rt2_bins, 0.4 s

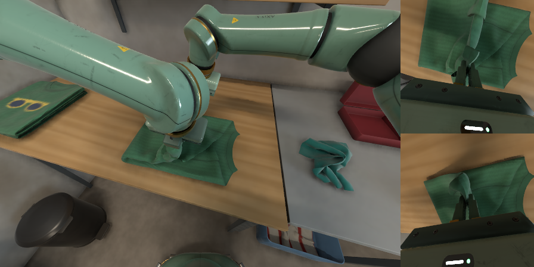R 605 20 127, 20 15 -97, -23 -95 -20, 8. L 457 55 124, 42 10 -90, -20 -96 -19, 8. Base. Head 0 50. Camera 226 0 413, 64 0 -77, 0 -100 0

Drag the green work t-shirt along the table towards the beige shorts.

0 122 104 110 143 133 130 238 122 105 110 143 131 131 238 128 128 128 128 128
